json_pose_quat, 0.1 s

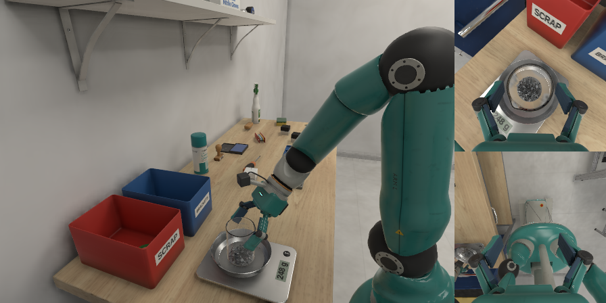R 364 72 302, 0 0 -100, 0 -100 0, 96. L 56 518 95, -39 51 -77, 79 61 0, 90. Camera -405 353 522, 85 36 -39, 37 -93 -3
{"right": {"position": [0.364, 0.072, 0.302], "rotation": [0.000, 1.000, 0.000, -0.001], "gripper": 0.096}, "left": {"position": [0.056, 0.518, 0.095], "rotation": [0.307, -0.417, -0.842, -0.149], "gripper": 0.090}}

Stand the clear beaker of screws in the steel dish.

{"left": {"position": [0.066, 0.504, 0.115], "rotation": [0.307, -0.417, -0.842, -0.150]}}
